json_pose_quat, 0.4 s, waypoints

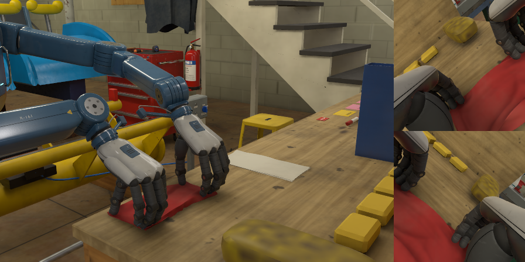R 654 -486 881, 5 -3 -100, 83 -56 6, 86, tips 14 -25 171, 30 82 178, 6 82 178, -18 83 173, -40 86 155. L 791 -329 882, 0 -1 -100, -61 79 0, 74, tips 21 -8 176, 30 -103 178, 6 -104 177, -17 -105 172, -39 -108 155. Camera 681 -1382 1345, 10 96 -28, 99 -11 -1
{"right": {"position": [0.654, -0.486, 0.881], "rotation": [0.024, 0.883, 0.469, 0.018], "gripper": 0.086, "thumb": [0.014, -0.025, 0.171], "index": [0.030, 0.082, 0.178], "middle": [0.006, 0.082, 0.178], "ring": [-0.018, 0.083, 0.173], "little": [-0.040, 0.086, 0.155]}, "left": {"position": [0.791, -0.329, 0.882], "rotation": [0.003, 0.322, -0.947, 0.003], "gripper": 0.074, "thumb": [0.021, -0.008, 0.176], "index": [0.030, -0.103, 0.178], "middle": [0.006, -0.104, 0.177], "ring": [-0.017, -0.105, 0.172], "little": [-0.039, -0.108, 0.155]}}

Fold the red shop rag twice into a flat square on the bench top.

{"right": {"position": [0.654, -0.486, 0.890], "rotation": [0.024, 0.883, 0.469, 0.017], "index": [0.030, 0.083, 0.178], "middle": [0.006, 0.083, 0.178]}, "left": {"position": [0.791, -0.329, 0.892], "rotation": [0.002, 0.321, -0.947, 0.005], "gripper": 0.073, "thumb": [0.021, -0.009, 0.176], "index": [0.030, -0.104, 0.178], "middle": [0.005, -0.104, 0.178]}}
